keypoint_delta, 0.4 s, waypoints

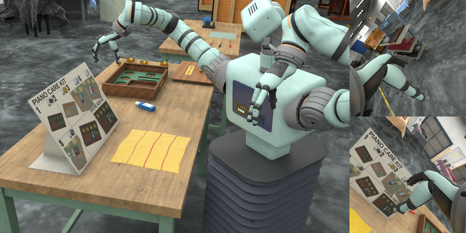R -235 395 1226, 0 100 0, -99 0 14, 70, tips 13 -2 104, 17 80 105, 4 81 105. L 210 322 680, -1 100 0, 65 0 76, 81, tips 13 10 103, 18 -89 104, 3 -90 105. Base. Camera 725, 2 45 89, 100 -4 0

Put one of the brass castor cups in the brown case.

R529499508495501501504501499t500500500i500500500m500500500 L500500500 B500500500
